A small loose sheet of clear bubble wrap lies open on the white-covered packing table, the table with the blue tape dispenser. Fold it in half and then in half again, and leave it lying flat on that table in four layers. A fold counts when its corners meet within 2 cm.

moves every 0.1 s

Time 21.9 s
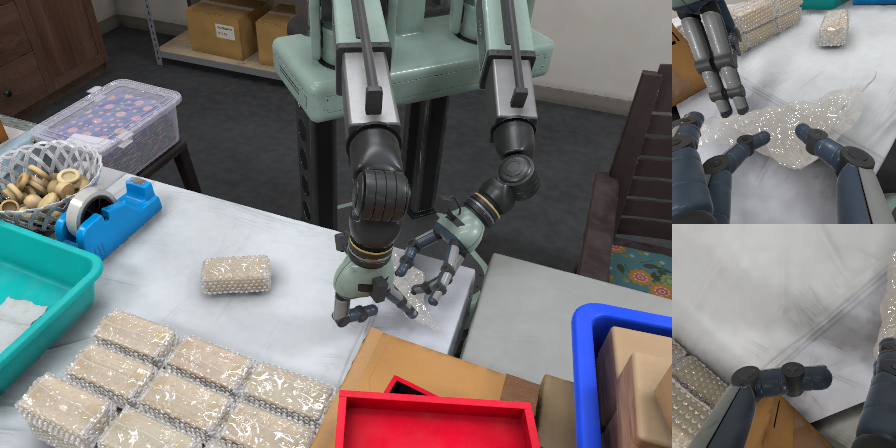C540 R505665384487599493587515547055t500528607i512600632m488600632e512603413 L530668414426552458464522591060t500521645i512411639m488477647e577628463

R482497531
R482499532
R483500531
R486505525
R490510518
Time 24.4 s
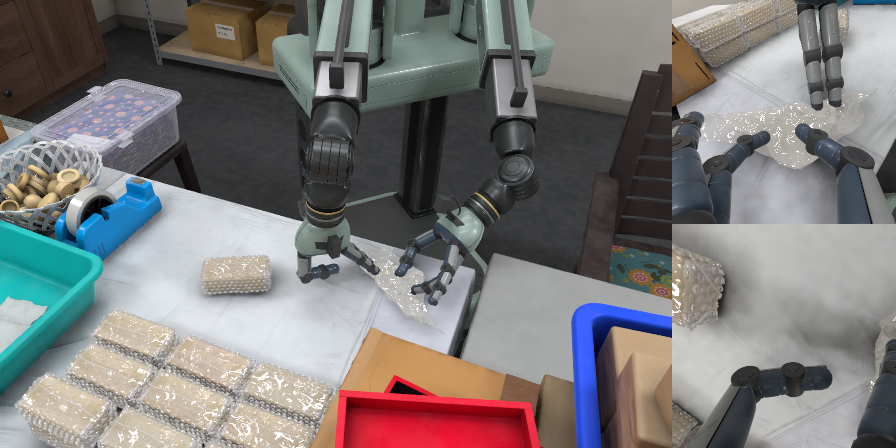C540 R491671410491599495588511547058t500528607i512604628m488604628e499606437 L530668414426552458464522591060t500521645i512411639m488477647e577628463

R501508500
hold
Rt500500499
hold
R502499501
R503485502
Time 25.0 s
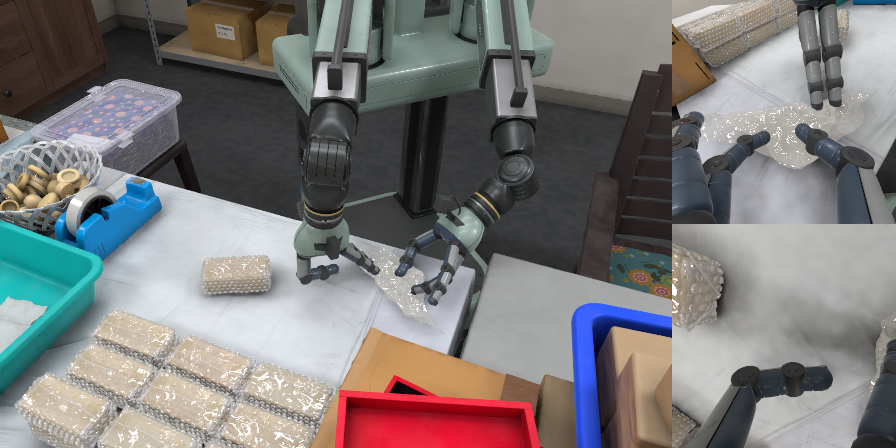C540 R491671410492600495588510547059t500528606i512604628m488604628e499607437 L530668414426552458464522591060t500521645i512411639m488477647e577628463

R506476507497507509500
R508475515497520511500
R510479523498531513500
R510483527498538514500
R510485528498541514500
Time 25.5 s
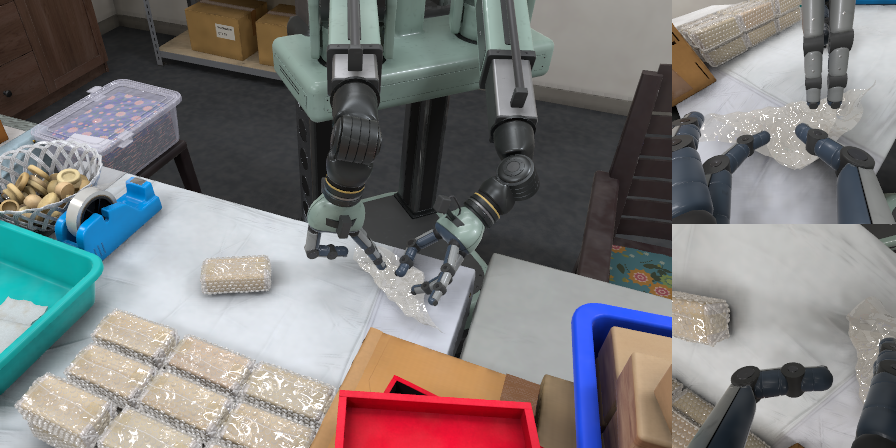C540 R494663416477597497595523521054t500528606i512600632m488600632e508601443 L530668414426552458464522591060t500521645i512411639m488477647e577628463

R510486529498542514500t500500501
R509490525498538512500
R507497519499529509500
R505506512500519506500
R502514506
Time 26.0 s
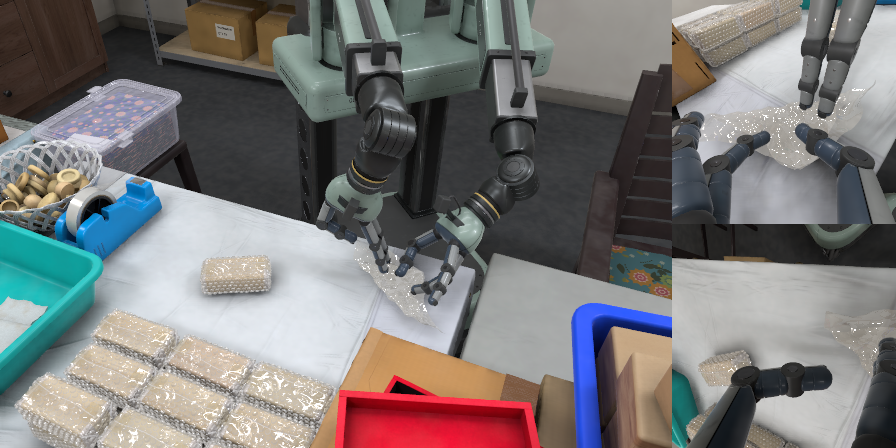C540 R497660426464593509590537476054t500528607i512600632m488600632e516601445 L530668414426552458464522591060t500521645i512411639m488477647e577628463

R501515502
hold
hold
hold
hold
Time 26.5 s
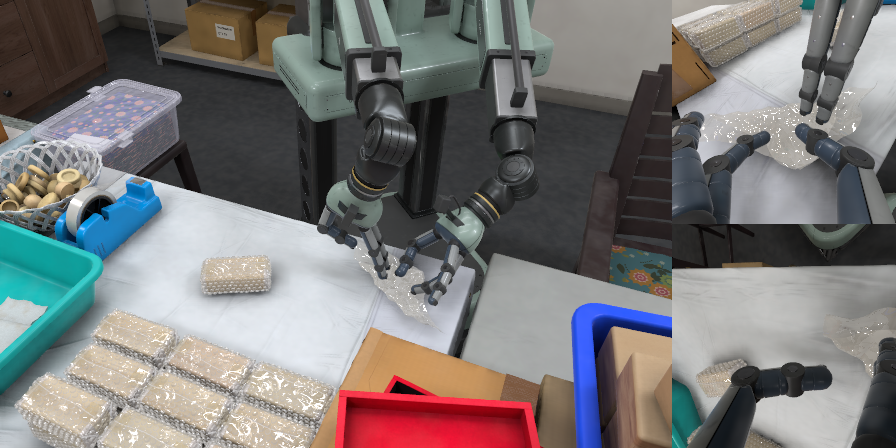C540 R497663426464593510589537473055t500528607i512600632m488600632e516603445 L530668414426552458464522591060t500521645i512411639m488477647e577628463

hold
L501490500
L503478501
R501503500 L511467503501500500500
L521461507502499501500
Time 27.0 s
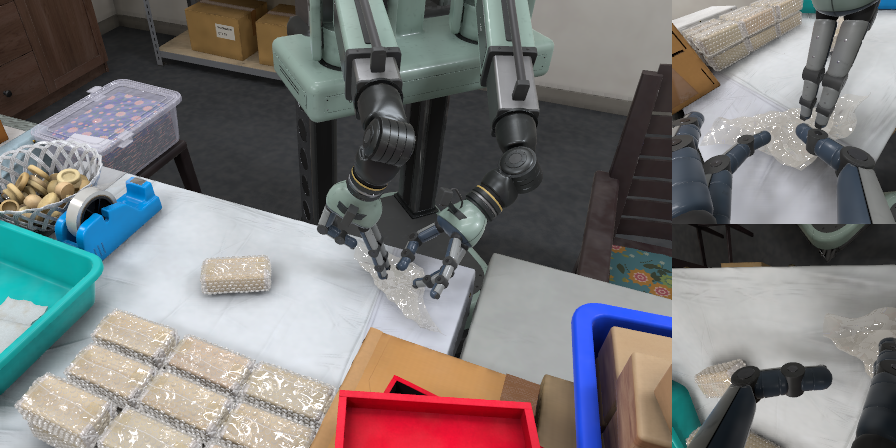C540 R497663426465593510589536473054t500528607i512600632m488600632e516603445 L531663414426553458464522591060t500522645i512411639m488478647e578624464

L532459510502499501500
L537462512503499501500
L529473510
hold
hold
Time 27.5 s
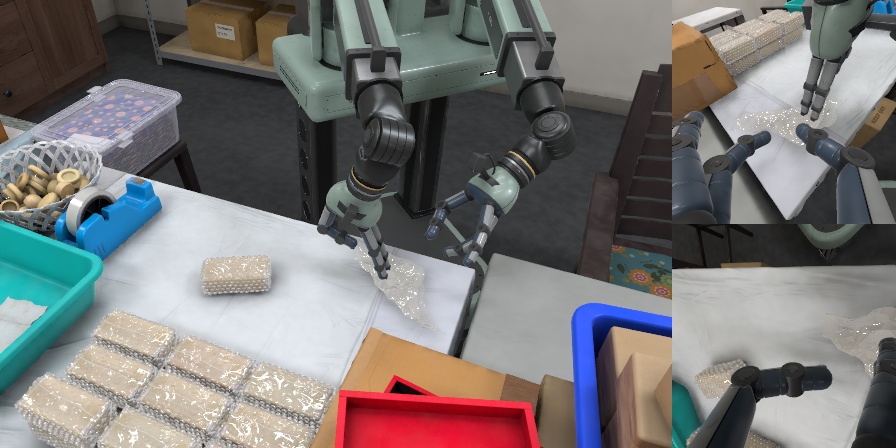C540 R497663426465593510589536473054t500528607i512600632m488600632e516603445 L542650418426553459463519591060t500522645i512410639m488478647e587613468

hold
hold
R500499500500500500500
hold
hold
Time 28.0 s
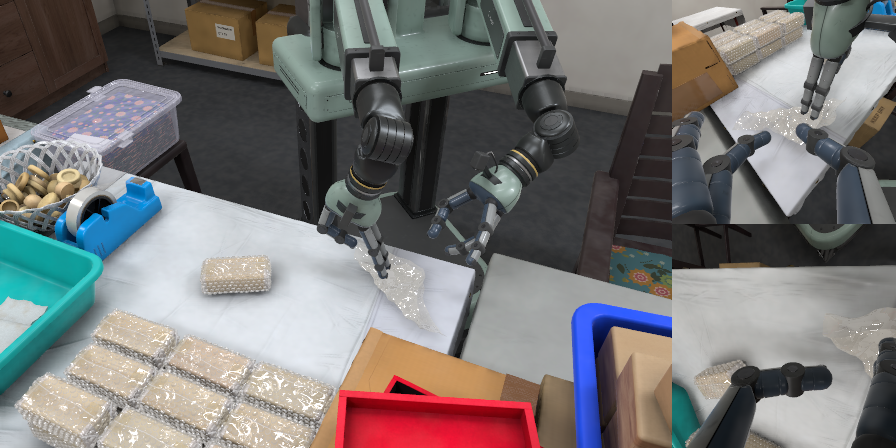C540 R497663426466594509589535472054t500528607i512600632m488600632e515603445 L542650418426553459463519591060t500522645i512410639m488478647e587613468

hold
hold
L501499500
L501498500
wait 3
R500500498500499501500
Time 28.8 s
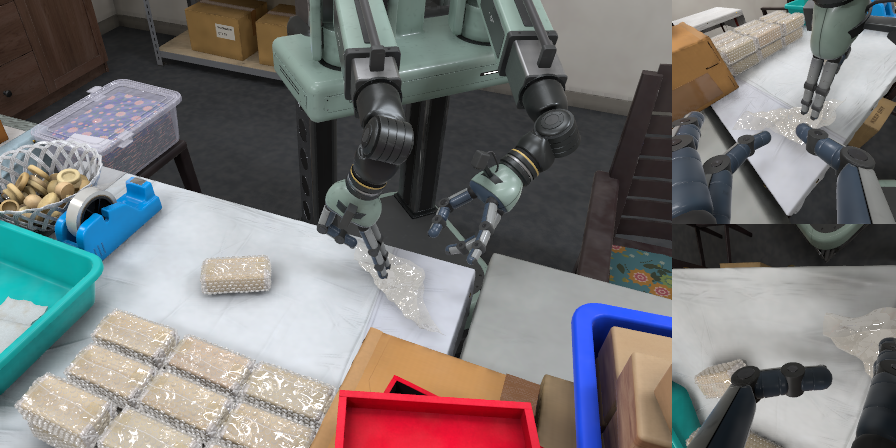C540 R497663426466593509589536473054t500528607i512600632m488600632e516603445 L542650418426553459463519591060t500522645i512410639m488478647e588612468

R498500490501492501500
R496500480502484502500
R494500472501478501500
R493501468501475501500
R494501468500474500500
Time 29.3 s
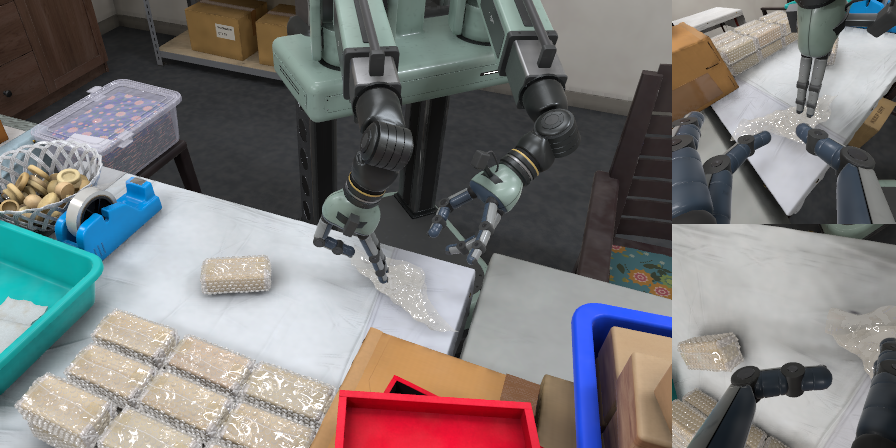C540 R495663418464593502593536495055t500528607i512600631m488600631e515603442 L542650418426553459463519591060t500522645i512410639m488478647e588612468

R495501467500474500500
R497501467499474500500
R498501467499474500500
R500501468500474500500
R502501468500473500500
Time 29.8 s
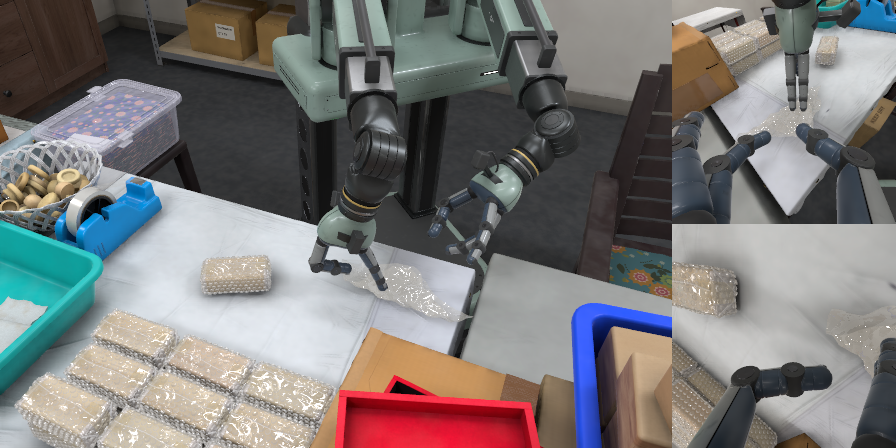C540 R494663405467594490590534528055t500528607i512601631m488600631e513603436 L542650418426553459463519591060t500522645i512410639m488478647e588612468

R503501469500473500500
R504501469499473500500
R506501470499474500500
R507501470500474500500
R509501471500474500500
